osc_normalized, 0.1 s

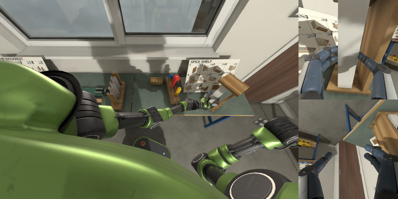R 451 -517 283, 58 -25 -78, 43 90 3, 79, tips 0 -48 145, 12 48 147, -12 47 147. L 659 -295 148, 85 -53 0, -53 -85 0, 41, tips 0 29 145, 12 -29 146, -12 -29 145. Base. Camera 93 23 831, 43 19 -88, 40 -92 0

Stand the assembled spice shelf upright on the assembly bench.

[-0.068, -0.076, -0.004, -0.005, -0.019, -0.040, -0.26, 0.000, 0.000, 0.000, 0.000, 0.000, 0.000, 0.000, 0.000, 0.000, 0.000, 0.000, 0.000, 0.000, 0.000, 0.000, 0.58, 0.000, 0.000, 0.000, 0.000, 0.000, 0.000, 0.000, 0.000, 0.000, 0.000, 0.000, 0.000]
